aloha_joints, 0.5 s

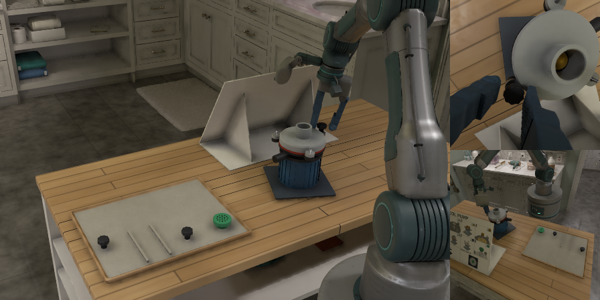R joints 20 30 93 9 55 11, 595 -167 167, 9 11 -99, 58 80 14, 34. Torso joints 185. Camera -511 624 805, 80 -37 -48, -41 -91 2
[0.343, 0.522, 1.616, 0.163, 0.963, 0.199, 0.38, 0.185]

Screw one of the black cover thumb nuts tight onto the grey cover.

[0.329, 0.572, 1.531, 0.093, 1.150, -0.937, 0.38, 0.185]
